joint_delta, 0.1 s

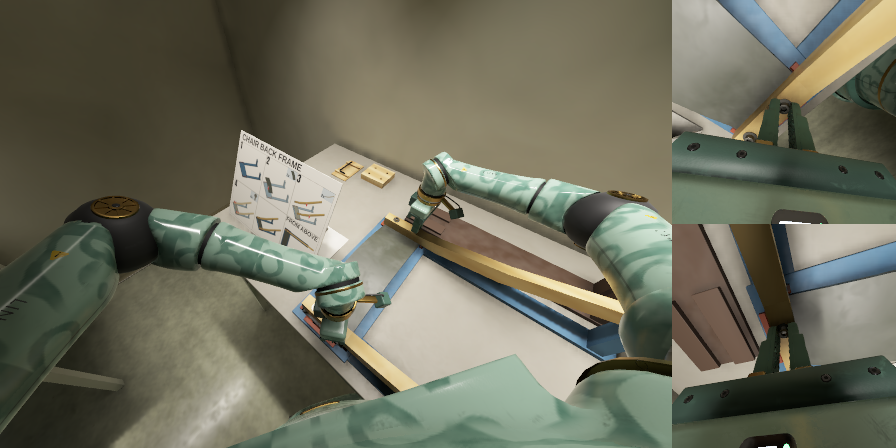R joints 67 52 -77 77 -132 91 145, 510 -379 70, 0 0 -100, -54 84 0, 12. L joints 87 -4 -116 102 -127 80 -25, 288 -62 67, 0 0 -100, -91 41 0, 12. Torso joints 372. Base. Head -14 49. Camera 130 -20 606, 64 -16 -75, -25 -97 0

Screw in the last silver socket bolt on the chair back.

R497501505504496500528497 L500500500501501501499497 B500500500 E500500
